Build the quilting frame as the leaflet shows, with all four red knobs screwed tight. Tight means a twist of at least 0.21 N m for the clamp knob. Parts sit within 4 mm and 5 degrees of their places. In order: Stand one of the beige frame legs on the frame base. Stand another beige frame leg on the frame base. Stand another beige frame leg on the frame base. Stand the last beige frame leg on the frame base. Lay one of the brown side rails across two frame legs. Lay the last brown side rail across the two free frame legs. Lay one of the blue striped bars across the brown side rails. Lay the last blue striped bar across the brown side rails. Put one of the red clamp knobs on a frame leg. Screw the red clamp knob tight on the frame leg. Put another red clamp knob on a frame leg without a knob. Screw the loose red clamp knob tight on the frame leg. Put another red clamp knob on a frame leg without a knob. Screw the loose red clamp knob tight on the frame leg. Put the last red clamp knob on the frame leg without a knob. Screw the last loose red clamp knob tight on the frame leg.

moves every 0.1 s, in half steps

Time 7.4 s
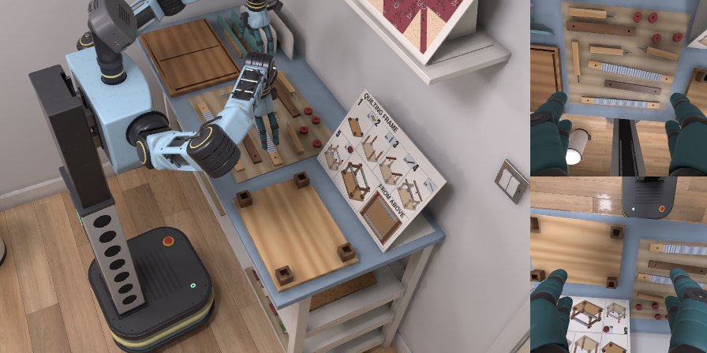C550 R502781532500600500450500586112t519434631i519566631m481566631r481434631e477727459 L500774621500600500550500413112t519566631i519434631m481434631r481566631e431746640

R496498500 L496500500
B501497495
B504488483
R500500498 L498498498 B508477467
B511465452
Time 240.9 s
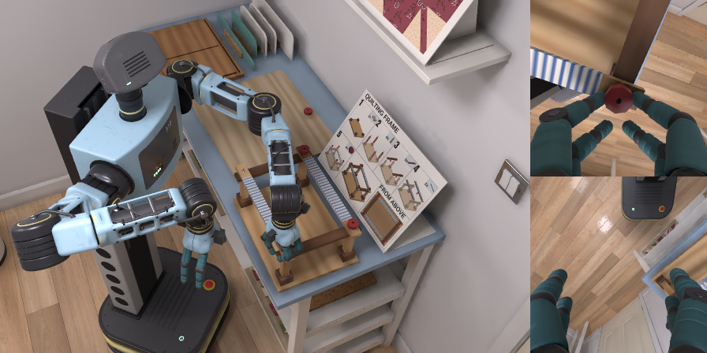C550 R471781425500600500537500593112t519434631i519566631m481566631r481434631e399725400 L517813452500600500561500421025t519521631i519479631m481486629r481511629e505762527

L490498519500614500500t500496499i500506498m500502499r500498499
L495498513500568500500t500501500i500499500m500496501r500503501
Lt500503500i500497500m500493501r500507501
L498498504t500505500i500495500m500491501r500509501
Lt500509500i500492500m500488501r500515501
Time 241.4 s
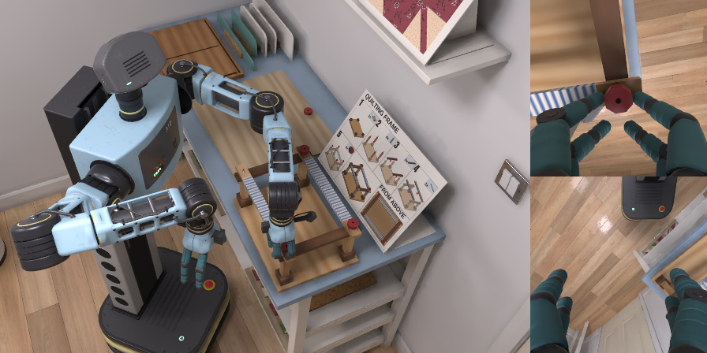C550 R471781425500600500537500593112t519434631i519566631m481566631r481434631e399726400 L516813453500600500525500403033t519524631i519475631m481482630r481516629e507763530

Lt500506500i500494500m500489501r500513502
Lr500510501
L500498502500498500500i500499500m500495501r500506501
L502498498500464500500
L505498490498418500500t499500500e491496487
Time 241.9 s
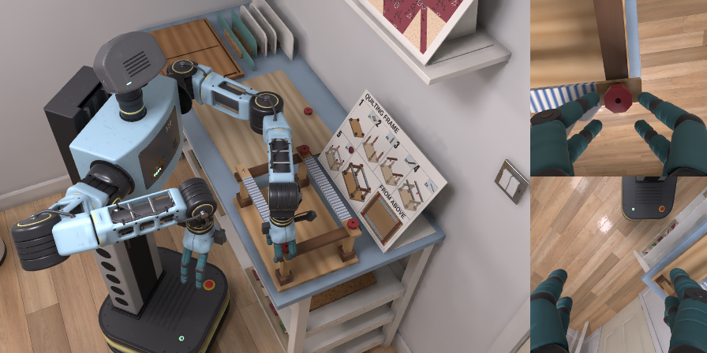C550 R471781425500600500537500593112t519434631i519566631m481566631r481434631e399725400 L516813453500600500534500406042t519529631i519471631m481472631r481528631e507763529

L509498487498376500500e488492483
L514498485498358500500m500499500
L517500490500352500500
L519498494500350500500
L520500498500350500500
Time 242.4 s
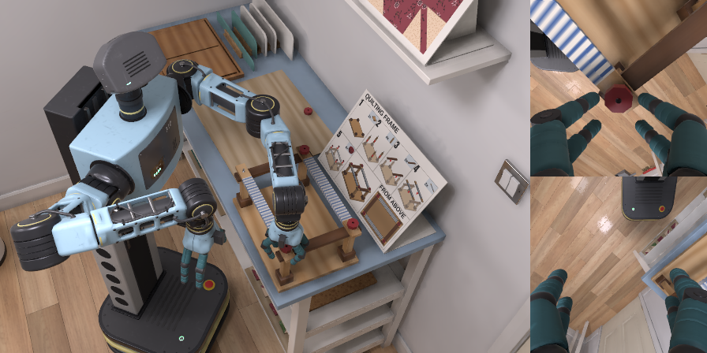C550 R471781425500600500537500593112t519434631i519566631m481566631r481434631e399725400 L520813450500600500598500481042t518529631i519471631m481471631r481528631e504763525

L522498504500350500500e493498489
L521500508500350500500e496496496
L521498514498350500500e506494505
L516498518498352500500e509496509
L514498522498352500500
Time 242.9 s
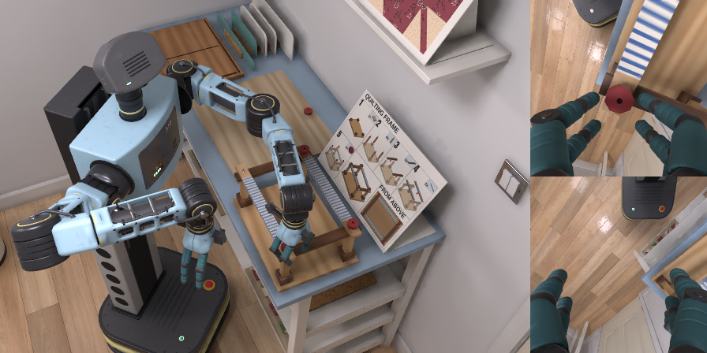C550 R471781425500600500537500593112t519434631i519566631m481566631r481434631e399725400 L524813451500600500562500578042t518529631i519471631m481471631r481528631e504762526

L509498525500350500500
L505498527500350500500
L499498528500350502500
L493500525500350502500e514500524
L489500525500350502500e514498522
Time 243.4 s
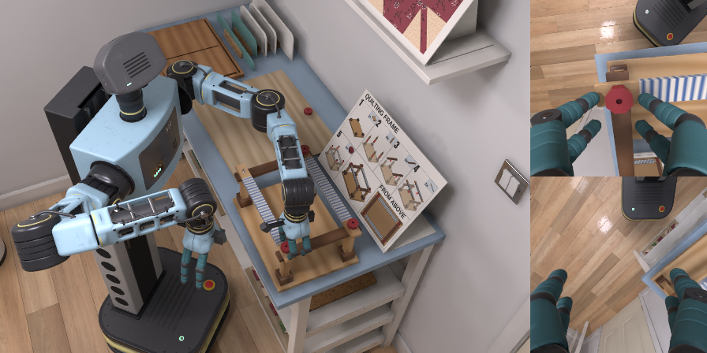C550 R471781425500600500537500593112t519434631i519566631m481566631r481434631e399726400 L525813456500600500459500591042t518529631i519471631m481471631r481528631e508763531

L483500522500350500500e512494519
L480498518500350500500
L478500516500350500500
L477498510500350502500
L475498505500352500500e501502506
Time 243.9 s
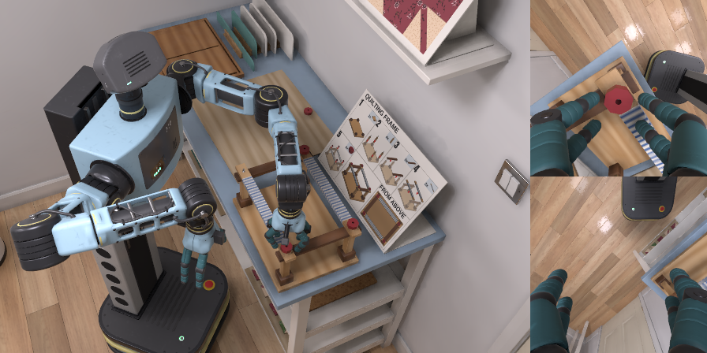C550 R471781425500600500537500593112t519434631i519566631m481566631r481434631e399725400 L521813459500600500401500516042t518529631i519471631m481471631r481528631e510763535

L476498499500350500500e498498500
L476500495500350500500e496498496
L479498490498350500500e494496485
L481498486498352500500e492496485
L487498489500386500500
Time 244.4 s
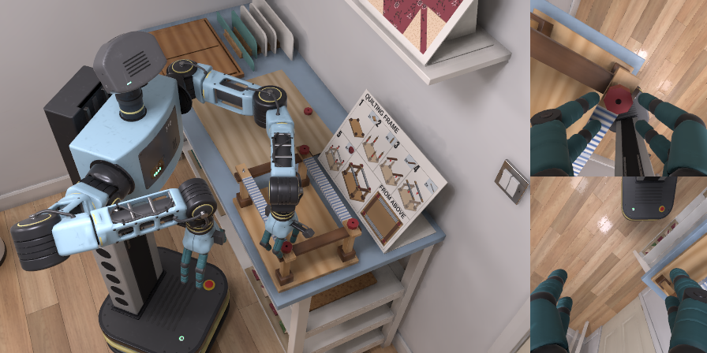C550 R471781425500600500537500593112t519434631i519566631m481566631r481434631e399725400 L517813457500600500448500414042t518529631i519471631m481471631r481528631e509762534

L493498493500432500500
hold
hold
hold
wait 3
L498498504
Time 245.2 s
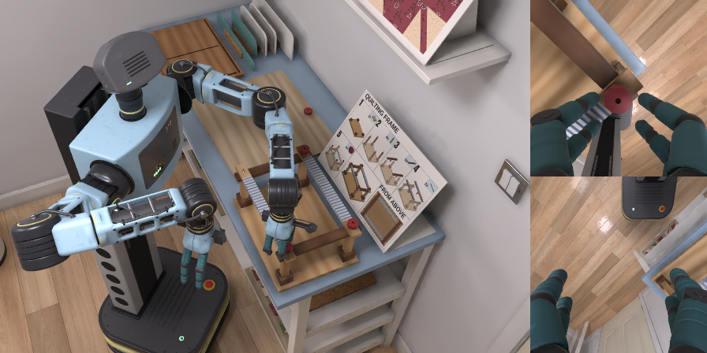C550 R471781425500600500537500593112t519434631i519566631m481566631r481434631e399725400 L516813456500600500466500406042t518529631i519471631m481471631r481528631e509762532

hold
L498498504
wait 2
Lt500492500i500506500m500508500r500495500
L500500502500502502500t500490500m500510500
Lt500495500i500506500m500505500r500495500
L500500504500510500500t500496500i500506500m500505500r500495500
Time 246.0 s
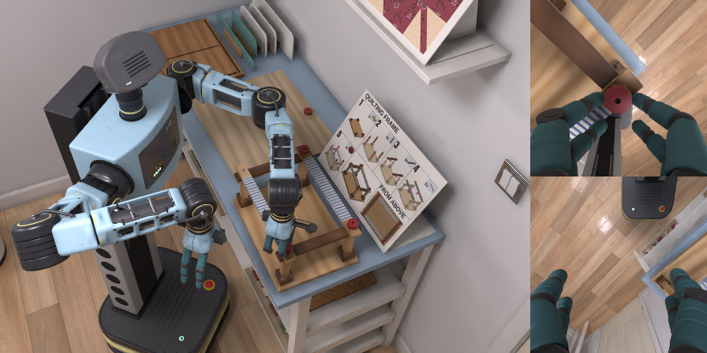C550 R471781425500600500537500593112t519434631i519566631m481566631r481434631e399725400 L516813456500600500465500406029t518522631i519476631m481478631r481524631e509762532

L503500510498550500500i500505500r500495500
L506500517498596500500t500494498i500508497m500508498r500493498
L512500519498630500500t500485494i500523491m500521491r500480492
L516500518500644500500t500479490i500533483m500530484r500471485e505500511
L521498512500650498500t500482492i500528487m500521489r500480490e502494502
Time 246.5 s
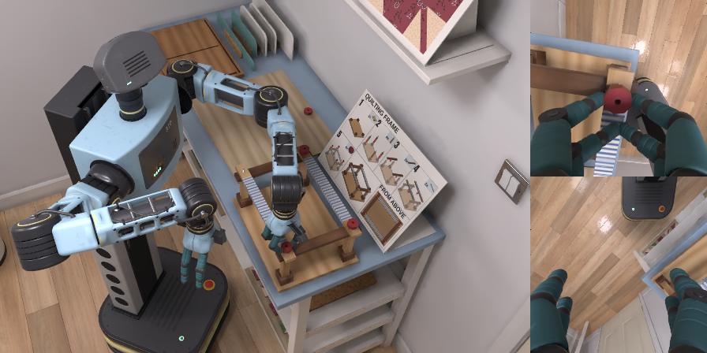C550 R471781425500600500537500593112t519434631i519566631m481566631r481434631e399725400 L519813459500600500410500455023t518519630i519479631m481496625r481507625e510763535

L523498509500650498500t500484495i500525490m500508497r500492497
L524496503500650500500t500487496i500522492m500504499r500495499
L522498498500650500500t500488497i500520493m500502500r500497500
L519498492500650500500t500489497i500517494m500501500r500499500e490500481
Re504496498 L517498488498650500500t500491498i500513496m500497501r500503501e490498481
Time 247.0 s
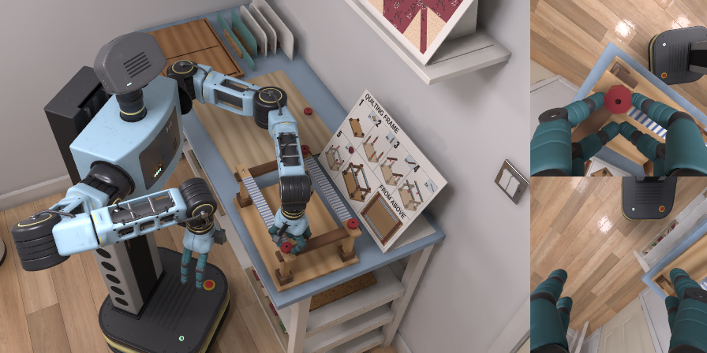C550 R471781425500600500536500593112t519434631i519566631m481566631r481434631e399726400 L524813458500600500419500559024t518520631i519479631m481494626r481508627e509763534

L514498483498650500500t500493498i500510497m500495502r500505502e486498478
L510498481498650500500t500495499i500508498m500493503r500507502e485498474
L504498478498650498500t500496499i500506498m500493503r500507502e483502474
L498498478498650498500i500505499m500494502r500506502e481498468
L492498479498650498500t500496499r500505501e483500470
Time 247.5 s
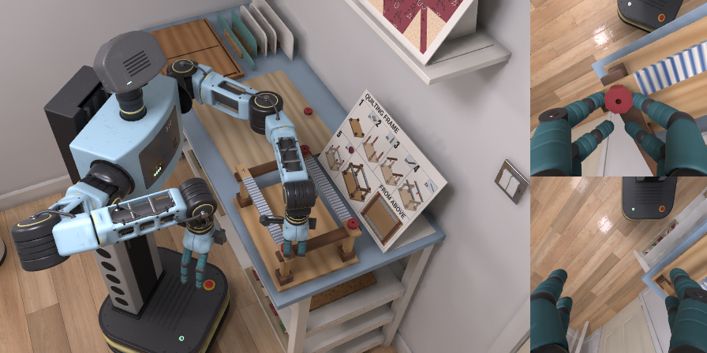C550 R471781425500600500537500593112t519434631i519566631m481566631r481434631e399726400 L525813454500600500515500599026t518521631i519479631m481486629r481516630e506762529

L488498481500650498500t500495498i500507498m500499500r500501500e483498474
L484498482500650498500t500492498i500510497m500504499r500496499e484502480
L479498486500650500500t500491497i500513496m500506498r500493498e486502482
L477498491500650500500t500489497i500515495m500509497r500491497e491502489
L474498495500650500500t500490497i500514496m500506498r500494498e495500493
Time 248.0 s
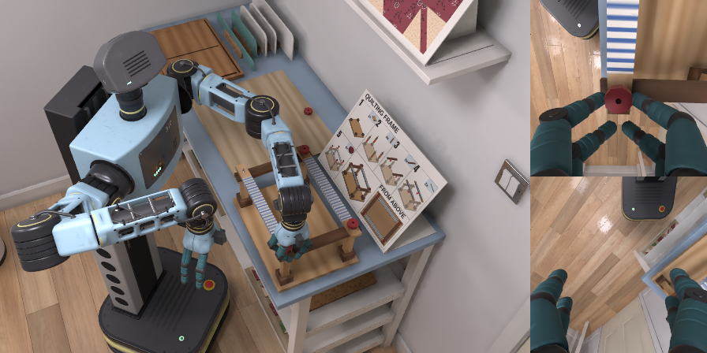C550 R471781425500600500537500593112t519434631i519566631m481566631r481434631e399725400 L522813450500600500595500532025t518520631i519479631m481492628r481510628e504762525

L474498501498650500500t500491498i500512497m500501500r500499500e502498500
L473498505498650500500t500493498i500509497m500496501r500504501
L475498511500650500500t500495499i500507498m500494502r500506502
L478498516500650500500i500505498m500493502r500507502
L482498520500650500500t500496499i500504499m500494502r500506502e512500517
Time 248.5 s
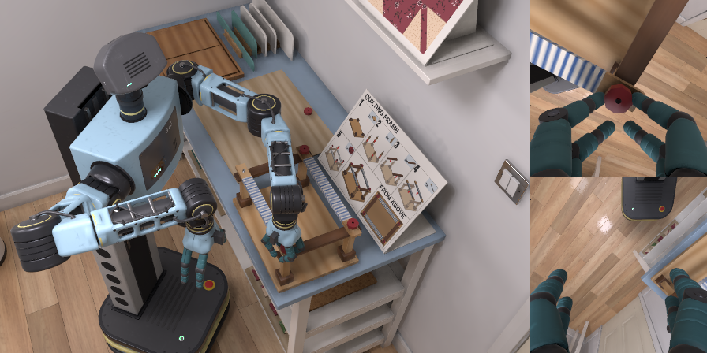C550 R471781425500600500537500593112t519434631i519566631m481566631r481434631e399726400 L518813451500600500572500430026t518520631i519478631m481487629r481515629e505763527

L485498523500642500500t500497499i500503499m500497501r500503501e514496524
L490498519500602500500t500499500i500502500m500501500r500499500e510500517
Lt500501500i500499500m500502499r500498499e504500504
L497500506500518500500t500503500i500497500m500500499r500500499
Lt500505500i500495500m500497500r500503500
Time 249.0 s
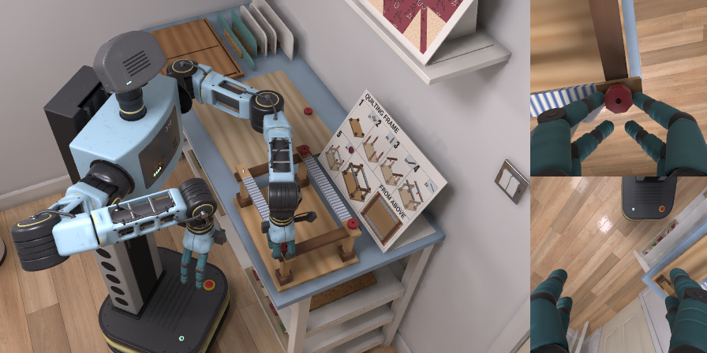C550 R471781425500600500537500593112t519434631i519566631m481566631r481434631e399725400 L516813453500600500524500403029t518522632i519477632m481487629r481515629e507763530

Lt500509499i500492499m500487501r500511501
Lt500506500i500495500m500487502r500511502
Lm500489502r500510502
Lm500493501r500506501
hold
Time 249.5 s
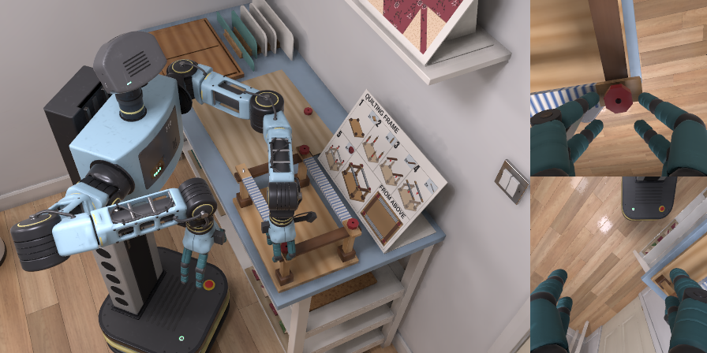C550 R471781425500600500537500593112t519434631i519566631m481566631r481434631e399726400 L516813453500600500524500403043t518530631i519470631m481473631r481527631e507763530

L500498502500492500500t500499500
L502498496500452500500
L505498489500406500500
L510498485500370500500
L514498485500354500500e483498476
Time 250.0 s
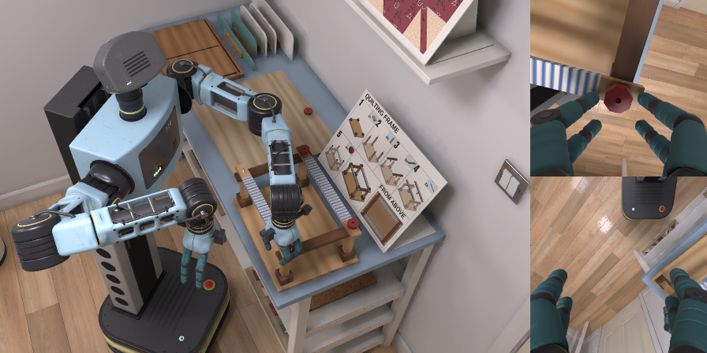C550 R471781425500600500537500593112t519434631i519566631m481566631r481434631e399726400 L517813451500600500570500428042t518529631i519470632m481471631r481529631e506763527

L519498490500350500500e486496484
L521498496498350500500e492496483
L522498500498350500500e495498493
L521500506500352500500e495498491
L521498510500352500500
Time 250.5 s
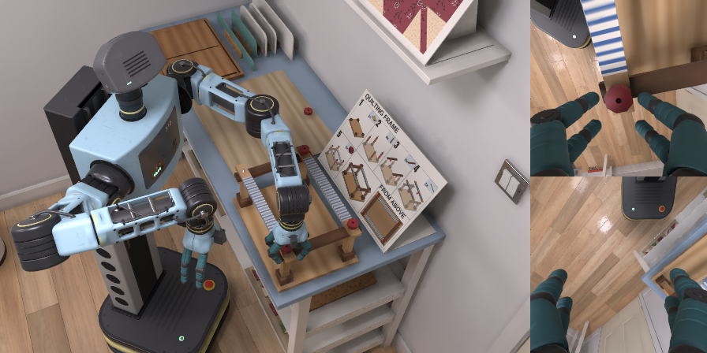C550 R471781425500600500537500593112t519434631i519566631m481566631r481434631e399725400 L522813450500600500596501529042t518529631i519470632m481471631r481529631e504762525

L519500514500352500500
L516498518500350500500
L512498523500350500500
L509498525500350500500e514496520
L503498526500350500500
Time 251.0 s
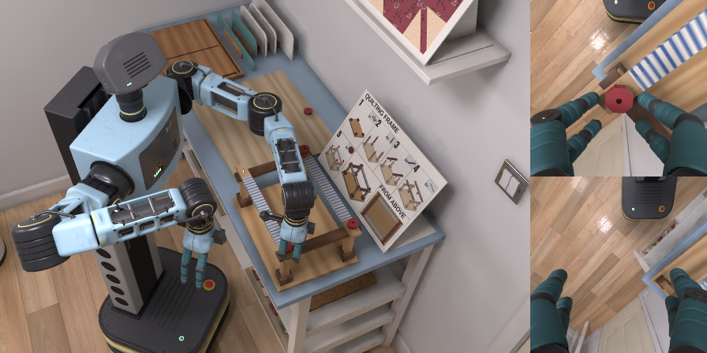C550 R471781425500600500537500593112t519434631i519566631m481566631r481434631e399726400 L525813454500600500519500598042t518529631i519470632m481471631r481529631e506763528

L499500526500350502500
L491500527500350502500
L487500525500350502500e514502522
L483498522500350500500e512498519
L480498518500352500500e508496515
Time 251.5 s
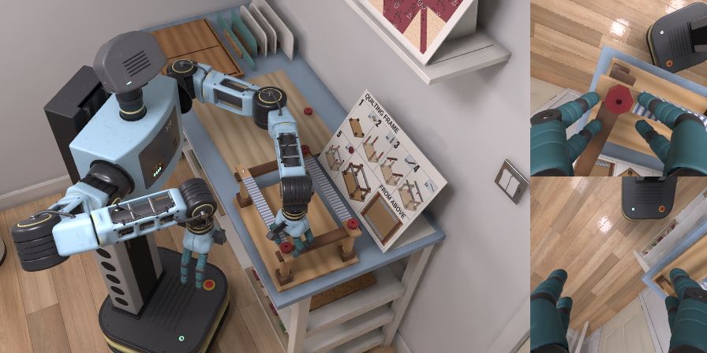C550 R471781425500600500537500593112t519434631i519566631m481566631r481434631e399725400 L524813458500600500428500570042t518529631i519470632m481471631r481529631e509762533

L478498514500350500500e506502515
L475498507500350502500e503502508
L475498503500350502500e502502504
L476500497500350502500e497500494
L477500493500350500500e495498491
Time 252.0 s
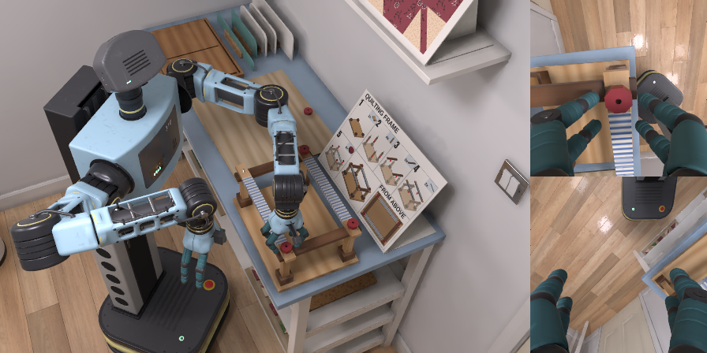C550 R471781425500600500537500593112t519434631i519566631m481566631r481434631e399725400 L519813459500600500405500469042t518529631i519470632m481471631r481529631e510762535

L479500490500350500500e492496483
Re502496500 L483496486500360500500
L489498491500400500500
L494498495500446500500
hold
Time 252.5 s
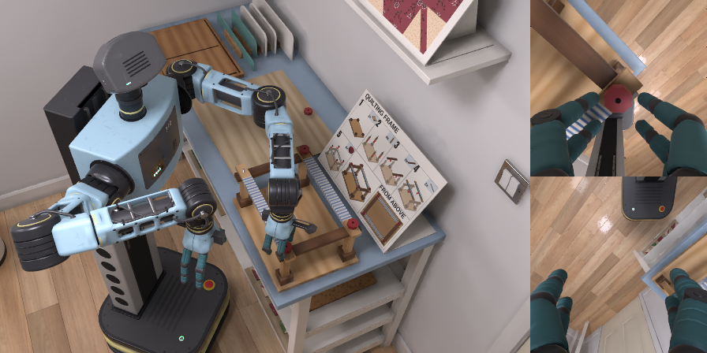C550 R471781425500600500537500593112t519434631i519566631m481566631r481434631e399725400 L516813456500600500463500407042t518529631i519470632m481471631r481529631e509761533

hold
hold
hold
Lt500494500i500506500m500505500r500495500
L498500504
Lt500494500i500506500m500505500r500495500
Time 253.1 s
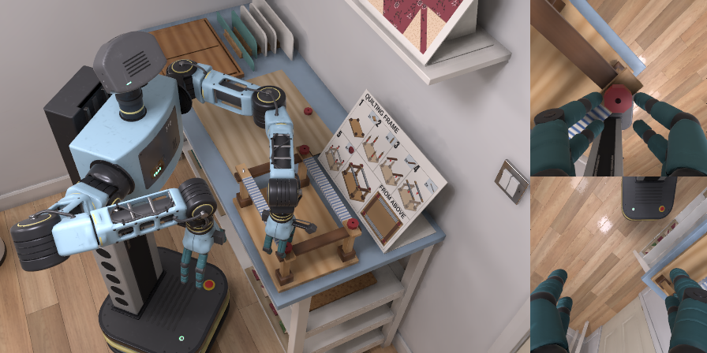C550 R471781425500600500537500593112t519434631i519566631m481566631r481434631e399725400 L516813456500600500464500407033t518524631i519475632m481475631r481525631e509761533

L499500506500508500500t500494500i500506500m500505500r500495500
L503500510500548500500i500505500m500505500r500495500
L508500515500596500500t500497499i500505499m500504499r500496499
L514500518498632500500t500489496i500517494m500515495r500485495
L516498518498646500500t500482492i500528487m500524489r500476489
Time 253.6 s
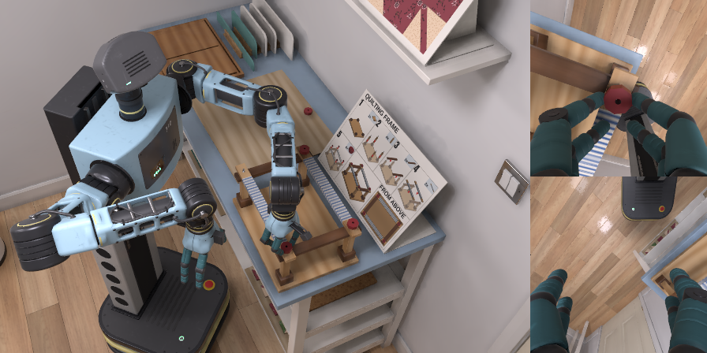C550 R471781425500600500537500593112t519434631i519566631m481566631r481434631e399725400 L518813458500600500421500438025t519520631i519479631m481485629r481515629e510762534

L519498514500648500500t500484493i500526488m500520491r500480491
L521498508500650498500t500485495i500524491m500511496r500489496
L522498502500650498500t500488496i500520493m500502500r500498500e497498494
L522498498500650500500t500489497i500517494m500500501r500500501e493494487
L519498492500650500500t500491498i500514496m500497502r500503502e490494481
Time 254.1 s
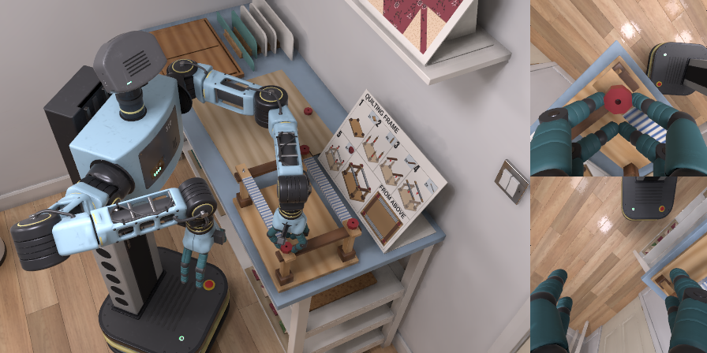C550 R471781425500600500537500593112t519434631i519566631m481566631r481434631e399725400 L523814459500600500409500541024t519520631i519479631m481493627r481507627e510763535

L517498488500650500500t500493499i500512497m500495502r500505502e488500481
L514498483498650500500t500494499i500509498m500493503r500507503e487498474
L510498481498650500500t500495499i500507498m500493502r500507502
L504498480498650498500t500496499i500506498m500494502r500506502
L498498480498648498500i500505498m500495501r500505501
